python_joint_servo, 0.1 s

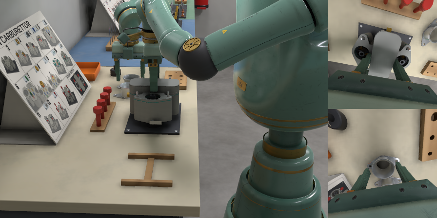R joints 85 69 -108 109 -125 77 -53, 397 -367 39, 0 0 -100, -96 28 0, 72. L joints 66 -7 -76 87 107 -132 119, 365 -106 110, 0 0 -100, -28 -96 0, 60. Torso joints 375. Base. Camera 590 1008 529, -20 -89 -40, -98 22 -1
right.servo_j([1.492, 1.205, -1.886, 1.895, -2.177, 1.348, -0.923])
right.gripper.move(0.072)
left.servo_j([1.149, -0.128, -1.319, 1.519, 1.873, -2.308, 2.073])
left.gripper.move(0.060)
torso.move(0.375)
base.move(0.000, 0.000, 0.000)

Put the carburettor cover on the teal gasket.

right.servo_j([1.490, 1.210, -1.887, 1.902, -2.181, 1.348, -0.920])
left.servo_j([1.149, -0.128, -1.318, 1.517, 1.872, -2.308, 2.070])
left.gripper.move(0.055)
